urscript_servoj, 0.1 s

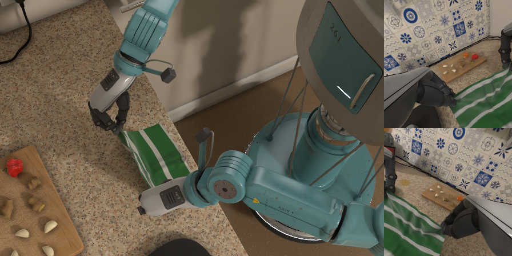R joints 71 22 -52 83 43 -73 52, 639 -83 1017, 3 31 -95, 100 0 3, 0, tips 12 40 125, 19 49 125, 4 49 125. L joints 92 31 -87 83 62 -53 66, 639 90 1017, 3 -34 -94, -100 0 -3, 0, tips 15 -39 126, 23 -49 125, 5 -50 127. Torso joints 317. Camera 788 434 2094, -24 -37 -90, -88 47 4
servoj([1.2345, 0.3859, -0.9094, 1.4404, 0.7571, -1.2690, 0.9028]) # right
rq_move(255) # right
set_thumb([0.012, 0.040, 0.125]) # right
set_index([0.019, 0.049, 0.125]) # right
set_middle([0.004, 0.049, 0.125]) # right
servoj([1.5979, 0.5429, -1.5106, 1.4494, 1.0812, -0.9279, 1.1537]) # left
rq_move(255) # left
set_thumb([0.015, -0.039, 0.126]) # left
set_index([0.023, -0.049, 0.125]) # left
set_middle([0.005, -0.050, 0.127]) # left
set_torso([0.317])

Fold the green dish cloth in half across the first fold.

servoj([1.2409, 0.3467, -0.9134, 1.3200, 0.7521, -1.1988, 0.8472]) # right
set_thumb([0.017, 0.059, 0.118]) # right
set_index([0.019, 0.037, 0.120]) # right
set_middle([0.005, 0.043, 0.122]) # right
servoj([1.5708, 0.4944, -1.5082, 1.3318, 1.0929, -0.8789, 1.0889]) # left
set_thumb([0.017, -0.062, 0.118]) # left
set_index([0.020, -0.036, 0.120]) # left
set_middle([0.005, -0.041, 0.123]) # left
